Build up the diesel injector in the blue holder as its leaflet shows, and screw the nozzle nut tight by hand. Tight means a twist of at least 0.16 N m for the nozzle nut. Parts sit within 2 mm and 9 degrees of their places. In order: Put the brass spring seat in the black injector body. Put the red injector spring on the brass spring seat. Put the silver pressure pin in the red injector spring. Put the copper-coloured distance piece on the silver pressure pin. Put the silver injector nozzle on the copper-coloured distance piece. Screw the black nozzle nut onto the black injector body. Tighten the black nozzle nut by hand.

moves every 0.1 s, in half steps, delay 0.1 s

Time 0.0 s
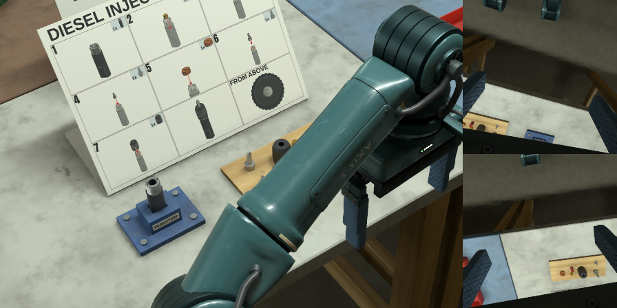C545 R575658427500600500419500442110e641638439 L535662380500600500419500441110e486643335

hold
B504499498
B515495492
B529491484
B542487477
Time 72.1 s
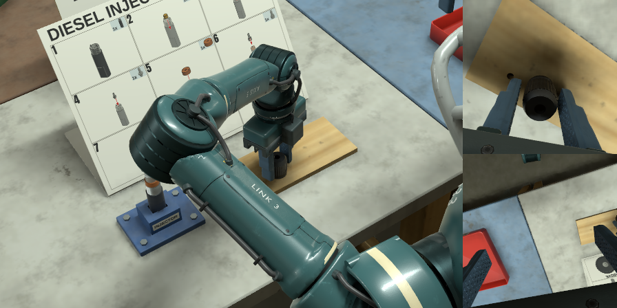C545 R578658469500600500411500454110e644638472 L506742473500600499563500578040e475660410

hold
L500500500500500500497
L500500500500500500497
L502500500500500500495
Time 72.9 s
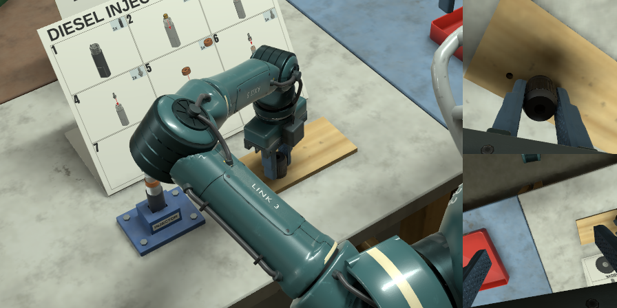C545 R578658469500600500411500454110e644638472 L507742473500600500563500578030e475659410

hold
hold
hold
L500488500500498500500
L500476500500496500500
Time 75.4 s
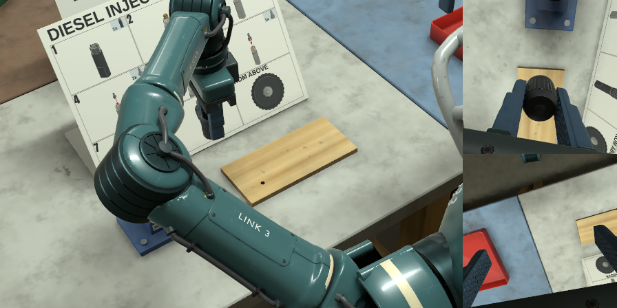C545 R578658469500600500411500454110e644638472 L481705461500600500460500592030e469649388

L465484485500464500500
L463484485500464500500
L463486483500464500500
L461488483500464500500
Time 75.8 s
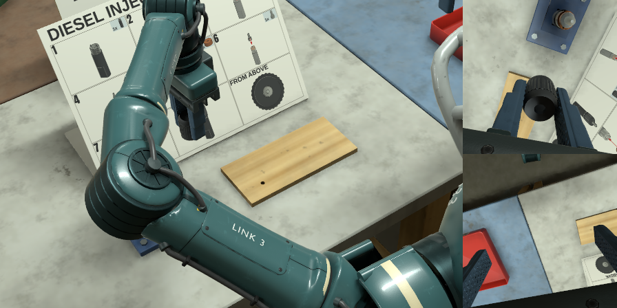C545 R578658469500600500411500454110e644638472 L473701458500600500436500577030e466651384

L459492482498466500500
L457494482498466500500
L455496482500464502500
L457502480500464502500
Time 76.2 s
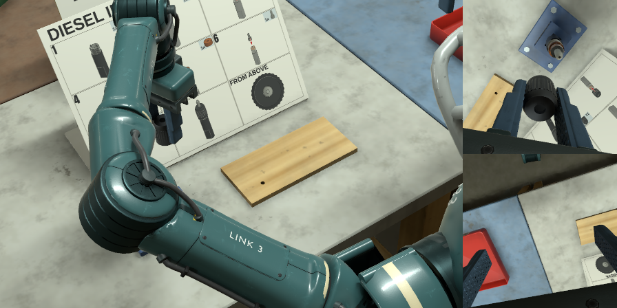C545 R578658469500600500411500454110e644638472 L464700454500600500418500557030e465651380

L465512483500470500500
L478522489500478500500e484524489
L488524496500486500500
L496522500500492500500
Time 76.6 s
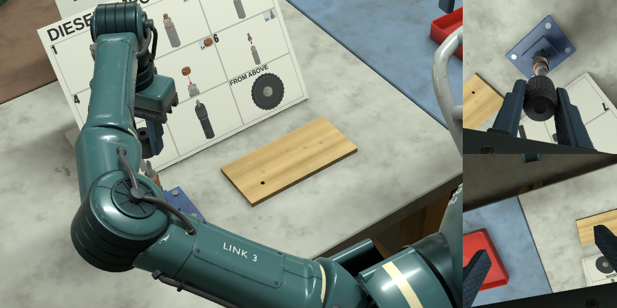C545 R578658469500600500411500454110e644638472 L457703451500600500408500538030e463654376

L502516502
L502510500
hold
hold
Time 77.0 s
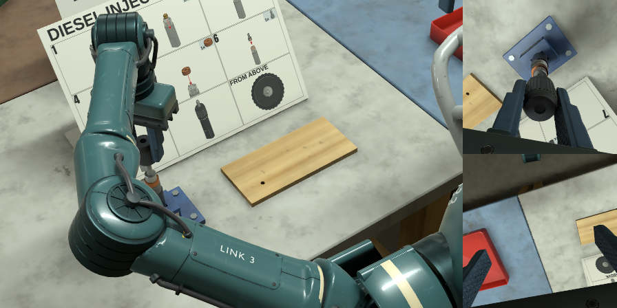C545 R578658469500600500411500454110e644638472 L457706451500600500407500536030e462656376

hold
L500502500
L500504502
L500508500
L502512498
L502516498
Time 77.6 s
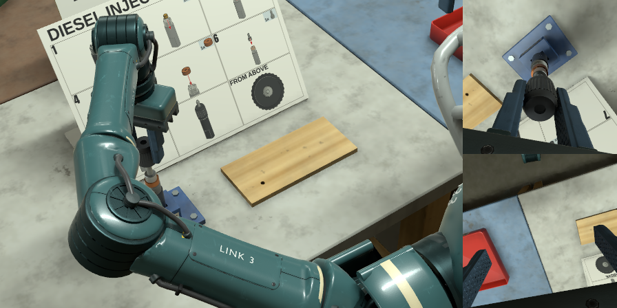C545 R578658469500600500411500454110e644638472 L457708451500600500407500536030e461657376

L500518500
L500518500
L500518498
L500514500
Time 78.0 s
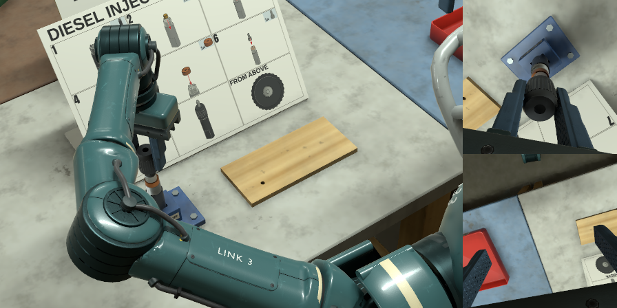C545 R578658469500600500411500454110e644638472 L457711451500600500407500536030e461658376

L500512500
L500508500e494514500
L500506500e492518500
hold
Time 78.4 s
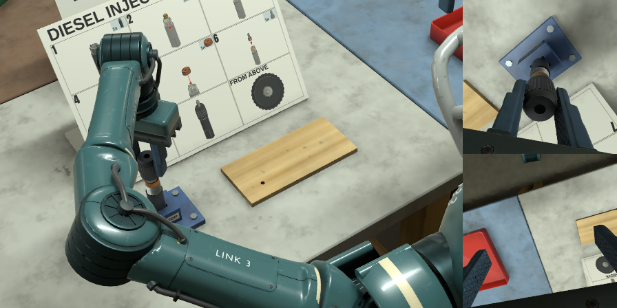C545 R578658469500600500411500454110e644638472 L457714451500600500407500536030e460660376

hold
hold
L500500500
L500502500
L500502500
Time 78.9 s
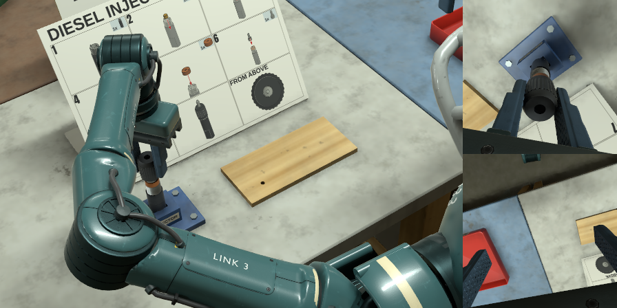C545 R578658469500600500411500454110e644638472 L457715451500600500407500536030e459661376

L500504500
L500504502
L500504502
L500504500
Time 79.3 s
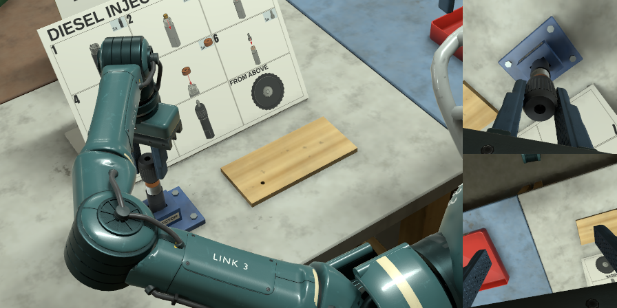C545 R578658469500600500411500454110e644638472 L457716451500600500407500536030e459662376

L500504500
L500504500
L500504500
L500504500
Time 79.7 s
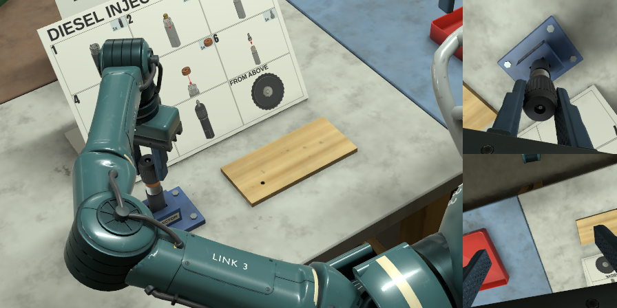C545 R578658469500600500411500454110e644638472 L457717451500600500407500536030e459662376

L500504500
L500504500
L500504500
L500504500
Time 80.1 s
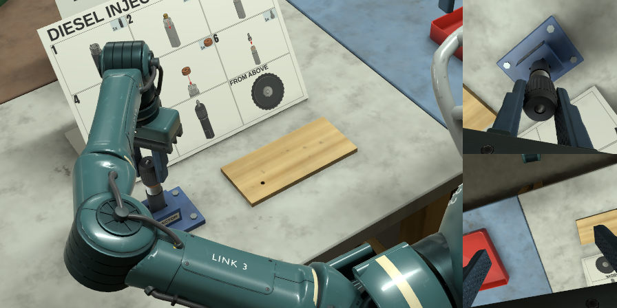C545 R578658469500600500411500454110e644638472 L457718451500600500407500536030e459662376

L500504500
hold
hold
hold
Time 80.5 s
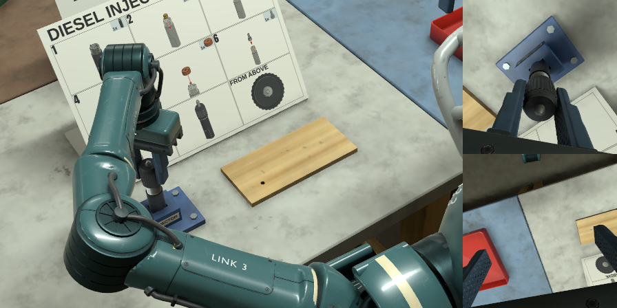C545 R578658469500600500411500454110e644638472 L457719451500600500407500536030e459663376

L500500500
L500502500
L500504500
L500504500
L500504500
L500504498
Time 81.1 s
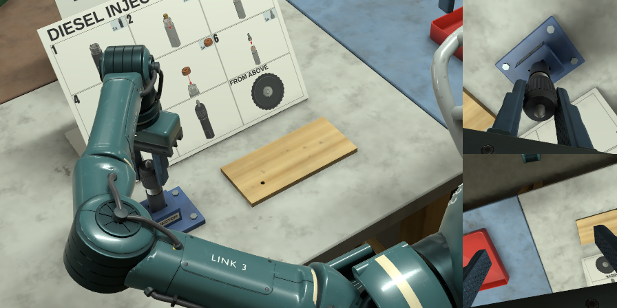C545 R578658469500600500411500454110e644638472 L457720451500600500407500536030e458663376

L500504498
L500502500
hold
L500500500
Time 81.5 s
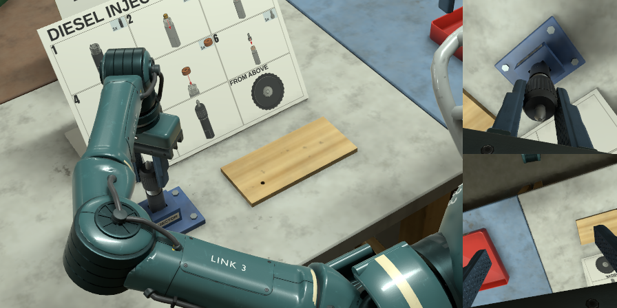C545 R578658469500600500411500454110e644638472 L457721451500600500407500536030e458663376

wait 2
L500500500
L500502500
hold
L500502500
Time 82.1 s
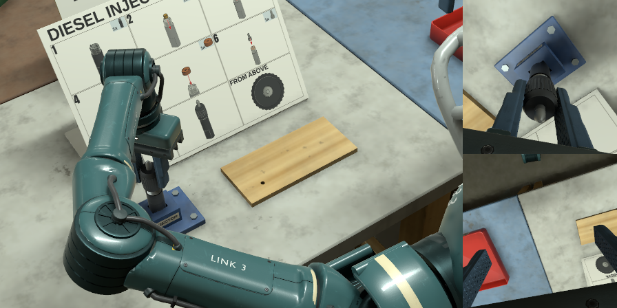C545 R578658469500600500411500454110e644638472 L457721451500600500407500536030e458663376

L500504500
L500506500
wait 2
L500506500500508500500
L500506500500520500500
L500506500500532500500
L500506500500542500500
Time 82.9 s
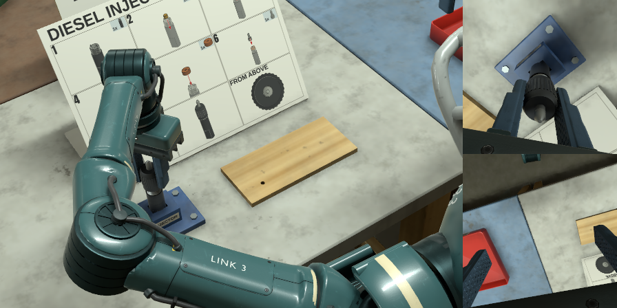C545 R578658469500600500411500454110e644638472 L457721451500600500411500545030e458664376

L500506500500554500500
L498506500500562500500
L498506500500568500500
L498506500500570500500e498504500
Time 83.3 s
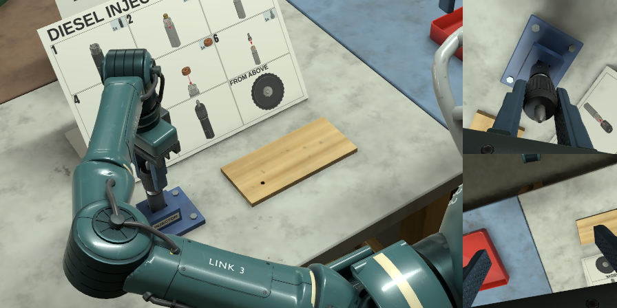C545 R578658469500600500411500454110e644638472 L457721451500600500437500578030e457666376

L498506500500570500500
L498506500500568500500
L500506500500568500500
L500506500500568500500
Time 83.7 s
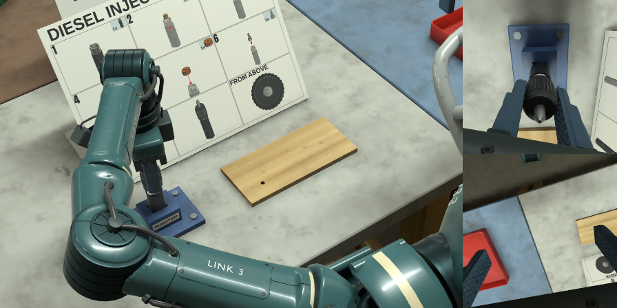C545 R578658469500600500411500454110e644638472 L457721451500600500478500598030e457667376

L500506500500570500500
L500506500500570500500e500502500
L500506500500568500500
L500506500500568500500
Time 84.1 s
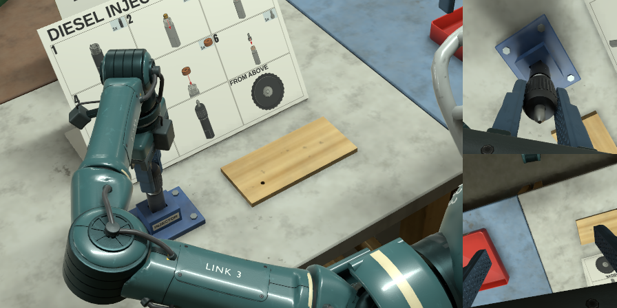C545 R578658469500600500411500454110e644638472 L457721451500600500530500595030e457668376

L498506500500568500500
L498506500500570500500
L498506500500570500500
L498506500500568500500
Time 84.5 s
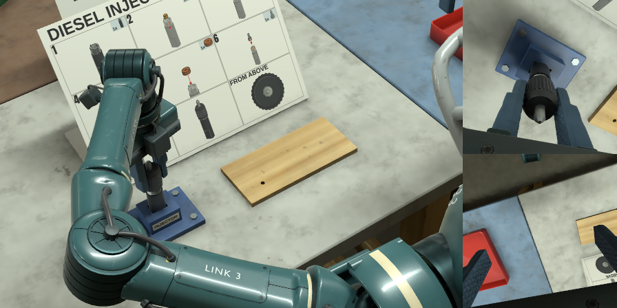C545 R578658469500600500411500454110e644638472 L457721451500600500574500568030e456669376

L498506500500568500500e498504500
L498506500500566500500
L498504500500558500500
L500504500500548500500
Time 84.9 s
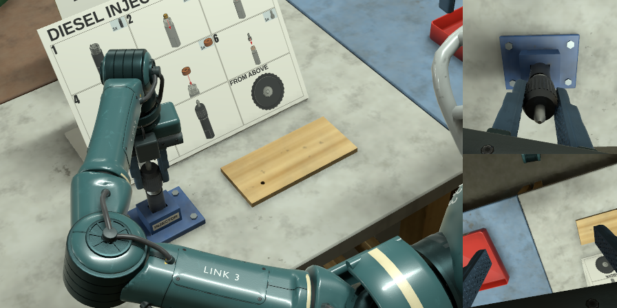C545 R578658469500600500411500454110e644638472 L457721451500600500597500523030e456670376

L500504500500536500500
L500504500500526500500
hold
L500504500500504500500
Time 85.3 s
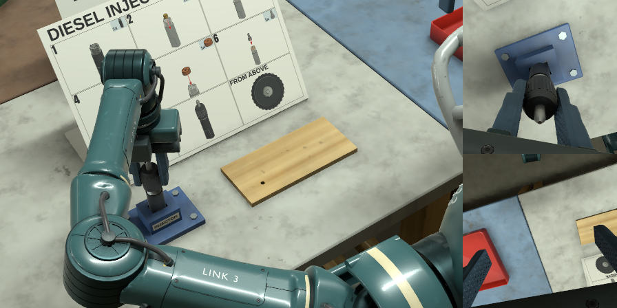C545 R578658469500600500411500454110e644638472 L457721451500600500600500495030e455671376

hold
hold
L500504500500510500500
L500504500500522500500
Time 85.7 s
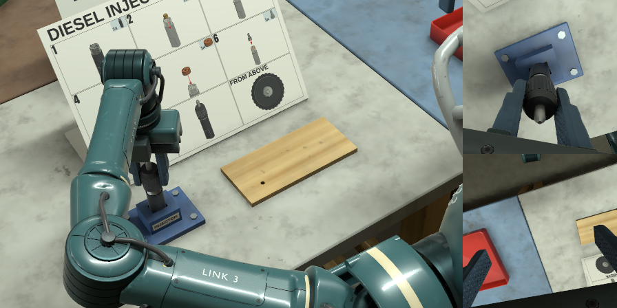C545 R578658469500600500411500454110e644638472 L457721451500600500600500490030e455671376

L500504500500534500500e500500500
L500504500500546500500
L500506500500560500500
L500506500500572500500
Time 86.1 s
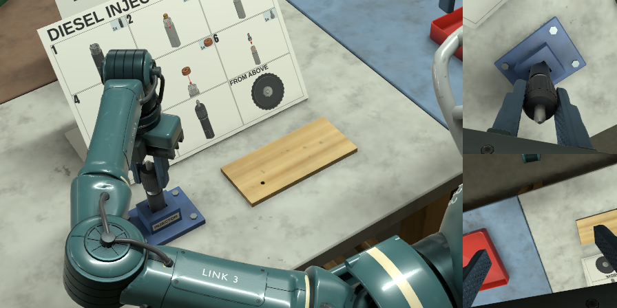C545 R578658469500600500411500454110e644638472 L457721451500600500593500463030e455672376

L500506500500576500500e500502500
L500504500500578500500
L500504500500576500500
L500504500500576500500
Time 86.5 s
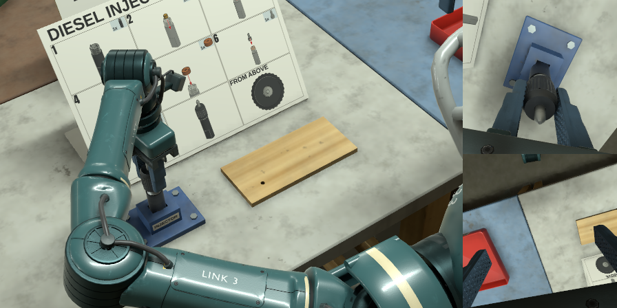C545 R578658469500600500411500454110e644638472 L457721451500600500558500419030e455672376

L500504500500578500500
L500504500500578500500e498504500
L500504500500576500500
L500504500500576500500
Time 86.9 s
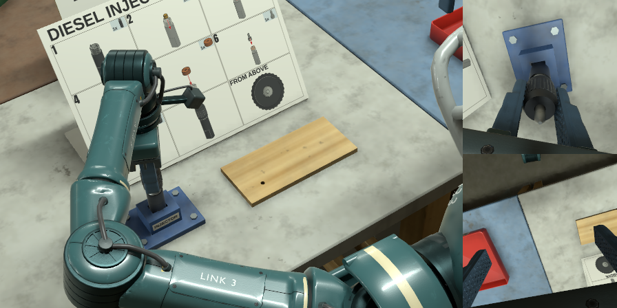C545 R578658469500600500411500454110e644638472 L457721451500600500504500400030e455674376

L500504500500576500500
L500504500498576500500e500502500
L500504500498576500500
L500504500500576500500
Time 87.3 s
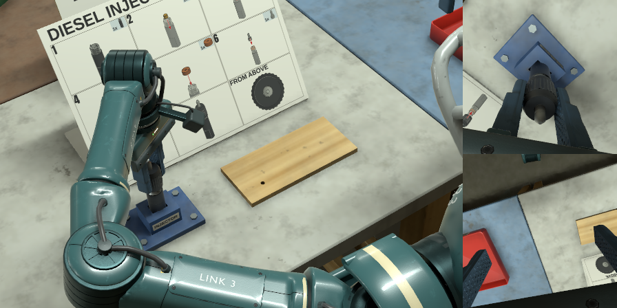C545 R578658469500600500411500454110e644638472 L457721451499600500448500414030e454675376

L500504500500576498500
L500504500500574500500e500500500
L500504500500566500500
L500504500500554500500
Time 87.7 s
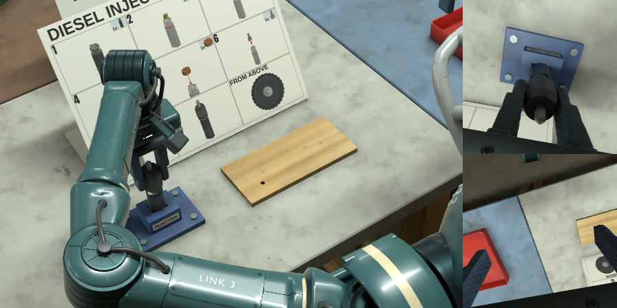C545 R578658469500600500411500454110e644638472 L457721451500600500411500455030e454675376

L498504500500540500500
L498504500500528500500
hold
L498504500500504500500
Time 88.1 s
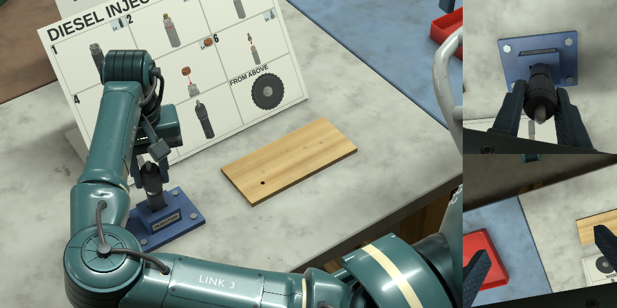C545 R578658469500600500411500454110e644638472 L457721451500600500402500480030e454676376

hold
hold
L500504498500500500515
L500502498500498500511
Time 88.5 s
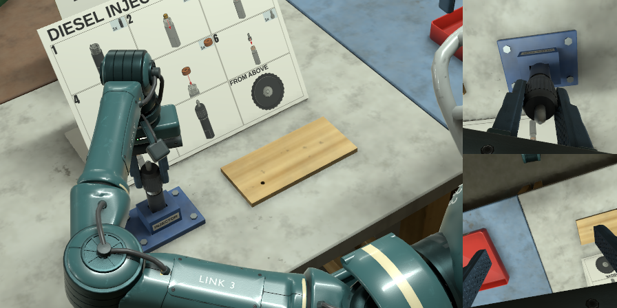C545 R578658469500600500411500454110e644638472 L457721451500600500402500481030e454676376

L500502500500486500500
L500498502500472500500
L500498500500456500500
L500500500500440500500
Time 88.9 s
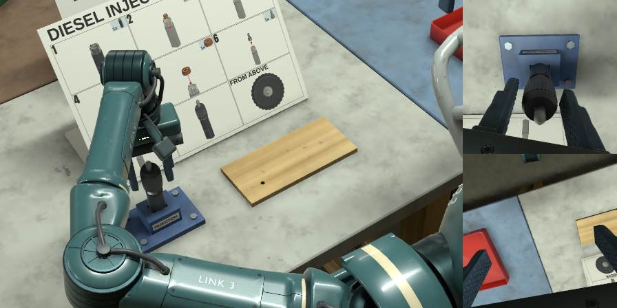C545 R578658469500600500411500454110e644638472 L457721451500600500406500466045e454676376

L500500500500422500500e502490498
L500500500500408500500
L500500500500402500500
L500502498500402500500
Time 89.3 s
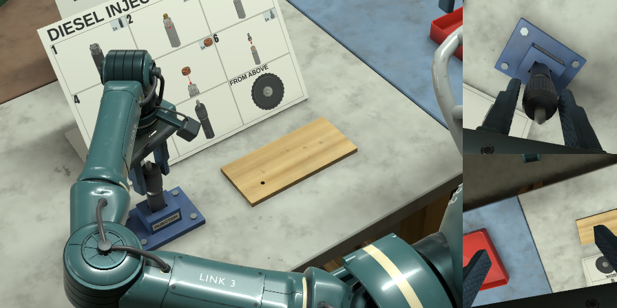C545 R578658469500600500411500454110e644638472 L457721451500600500444500417041e454675376

L500500500500400500500e502492498
L498498500500400500500
L500498500500400500500
L500500500500400500500
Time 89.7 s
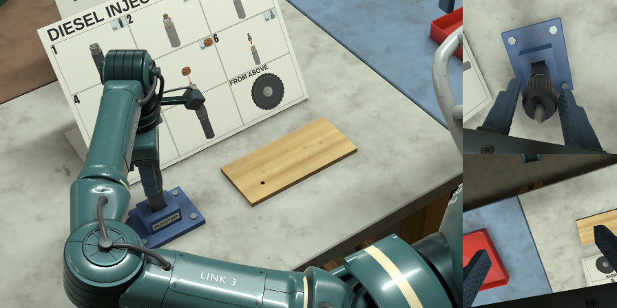C545 R578658469500600500411500454110e644638472 L457721451500600500516500401041e455673376

L500500500500400500500e504488500
L500500500500400500500
L500500500500400500500
L500502500500400500500
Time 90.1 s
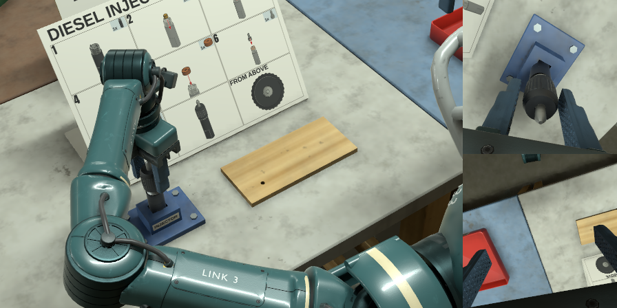C545 R578658469500600500411500454110e644638472 L457721451500600500581500441041e455672376

L500500500500400500500
L502500500500400500500e504486498
L502500500500400500500
L500500500500400502500
